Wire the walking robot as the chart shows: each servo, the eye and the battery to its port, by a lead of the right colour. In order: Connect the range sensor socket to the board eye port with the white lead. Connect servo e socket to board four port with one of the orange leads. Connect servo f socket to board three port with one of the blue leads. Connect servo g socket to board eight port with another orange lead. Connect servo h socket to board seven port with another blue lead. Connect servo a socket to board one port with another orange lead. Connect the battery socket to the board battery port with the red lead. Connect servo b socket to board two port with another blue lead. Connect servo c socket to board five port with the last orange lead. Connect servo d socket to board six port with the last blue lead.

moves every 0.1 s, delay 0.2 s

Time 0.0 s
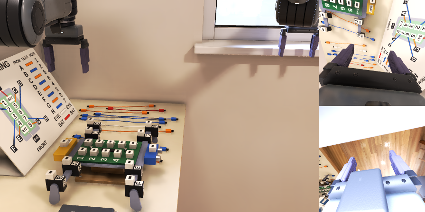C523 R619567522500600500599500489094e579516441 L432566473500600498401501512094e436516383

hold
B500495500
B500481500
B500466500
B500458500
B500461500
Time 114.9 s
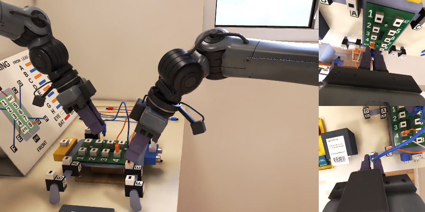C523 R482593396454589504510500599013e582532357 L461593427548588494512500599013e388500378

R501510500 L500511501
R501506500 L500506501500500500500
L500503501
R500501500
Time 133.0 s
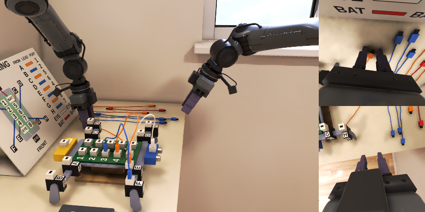C523 R518602485450587506511500599032e604527427 L435627503512599496524501597028e417509451

hold
L500499500500500502500
L500499500501500503500
L500499500502500505500
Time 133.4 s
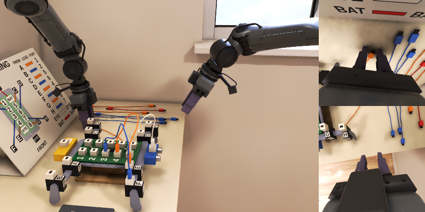C523 R518602485450587506511500599032e604526427 L435626503512599497524501597028e417509451

L500499499502500508500
L500499500502500510500
L500499500503500511500
L500498500503500512500
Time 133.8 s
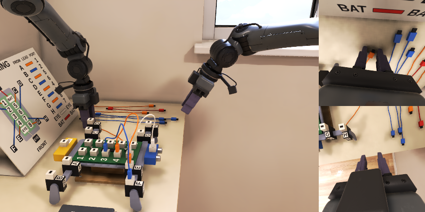C523 R518602485450587506511500599032e604526427 L435626503502600499524500597028e415509450

L500498500503500512500
L501497501503500511500
L501498499503501511500
L501499499503501512500e508501506
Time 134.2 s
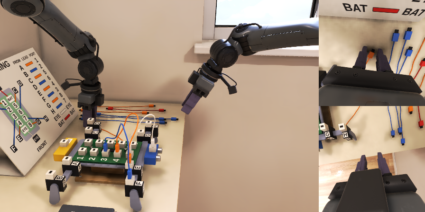C523 R518602485450587506511500599032e604526427 L435625503484599504524500597028e416509450

L501499500503500512500
L501498501503500512500
L500499499503500512500
L500499499503500512500
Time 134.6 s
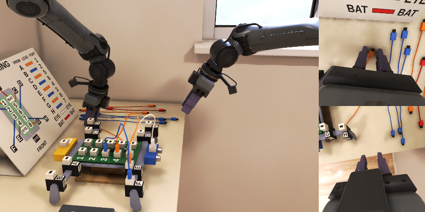C523 R519602485450587506511500599032e604527427 L435624503467594508525500597028e419510451

L500499499503500512500
L501499500503500511500
L502499500502501511500
L501499500502500512500
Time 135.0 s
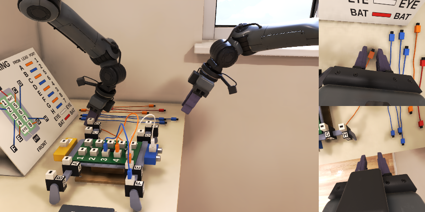C523 R518602485450587506511500599032e604527427 L435624502451586513525500597028e425512453

L501499500503500512500
L501499499503500512500
L500499499503500512500
L502500499503501512500
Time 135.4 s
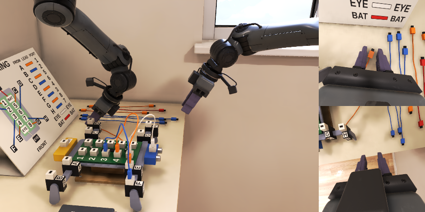C523 R518602485450587506511500599032e604527427 L435624503437576516525501597028e433516454

L502500500503501512500
L501500500503500511500
L500500500503500511500
L501500499503500511500
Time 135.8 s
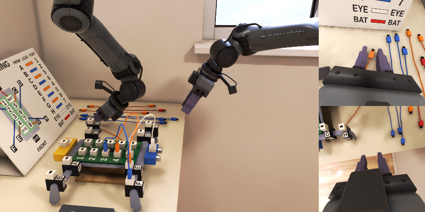C523 R518603485450587506511500599032e604527427 L436624502424562520526501597028e444519454

L502500499503500509500
L501500500502501506500
L500500501501501504500
hold
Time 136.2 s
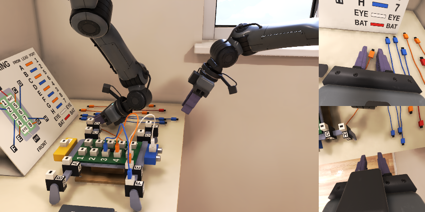C523 R519603485450587506511500599032e604527427 L436624502416550522526500597028e455522453

hold
hold
hold
L499501500
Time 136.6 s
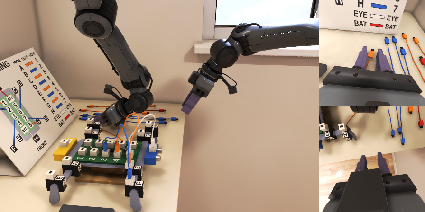C523 R518602485450587506511500599032e604527427 L436624502415548523526501597028e458523452

L499501500500501500500
L499501499
L498501499499501500500
L499500500
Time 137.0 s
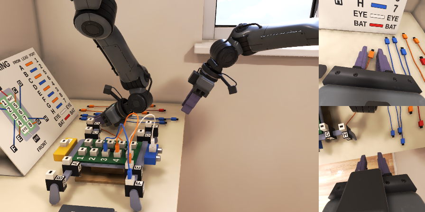C523 R518602485450587506511500599032e604527427 L436624502415548523527501596028e458523452

hold
hold
hold
L500500500500500500472
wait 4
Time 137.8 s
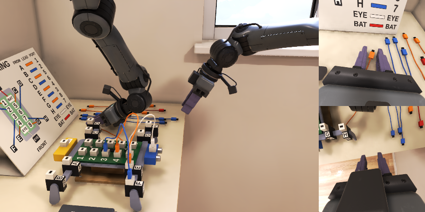C523 R518602485450587506511500599032e604527427 L435624502415548523528501596028e457523452

hold
hold
hold
L500498500500500499500
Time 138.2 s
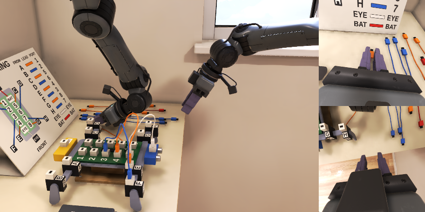C523 R518602485450587506511500599032e604527427 L435624502415548523528501596013e457523452

L501495501500500497500
L500490502499500495500
L500487502498499493500
L500488501498499492500
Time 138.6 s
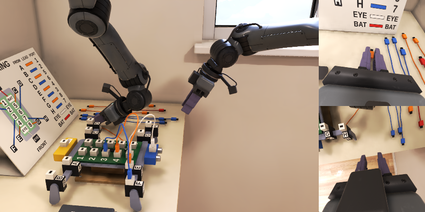C523 R519602485450587506511500599032e604527427 L436622502417551524528501596013e454522453

L500490501498499491500
L500491500498499490500
L500492501498499490500
L501494501498499490500
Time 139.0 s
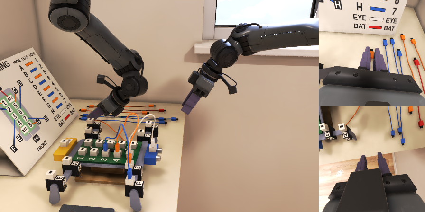C523 R518602485450587506511500599032e604527427 L436617503424562521527500596013e442519454

L501495500498499490500
L500495500498499490500
L500496500498499489500
L500496500498499489500
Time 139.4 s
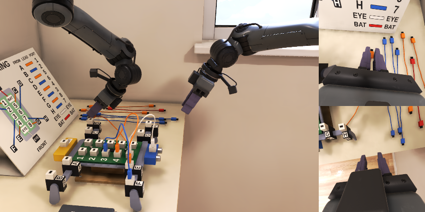C523 R519602485450587506511500599032e604527427 L436615503434573518526499597013e432516454

L500496500498499490500
L500496500497499490500
L501496501498499490500
L501495501498499490500
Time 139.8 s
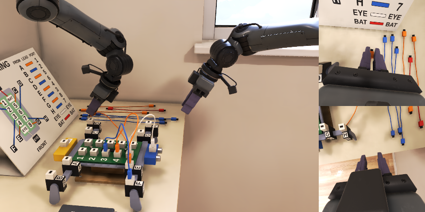C523 R518602485450587506511500599032e604527427 L437613503447583515524498597013e423512452

L501494500498499490500e485490498
L501494500498499489500
L502494500498499489500
L502494500498500490500
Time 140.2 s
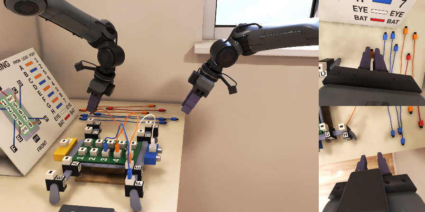C523 R518602485450587506511500599032e604527427 L437610503460591512522497598013e417509451

L503494500498500490500
L502494500497499490500
L501493500497499490500
L502493500498499489500
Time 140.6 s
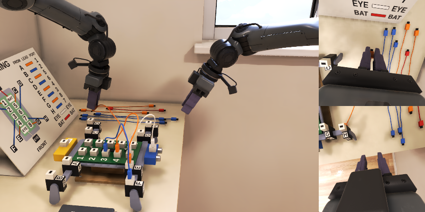C523 R518602485450587506511500599032e604526427 L438608503475596508521497598013e411505449

L502493500498499489500
L503492500498499490500
L502491501498499490500
L502492500498499490500
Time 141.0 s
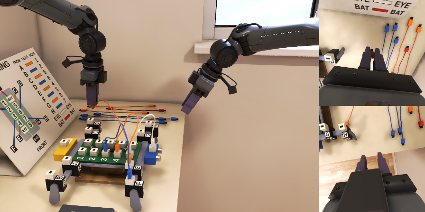C523 R518603485450587506511500599032e604526427 L439604503490599505519497598013e406503447

L501492500498499490500
L503490500498499489500
L503489500498499489500
L503489499498500490500
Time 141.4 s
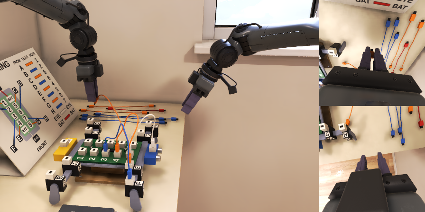C523 R518602485450587506511500599032e604526427 L440600503506600502517497599013e403501445

L505488499497500490500
L507487499497499490500
L508485499498499490500
L509485498498499489500
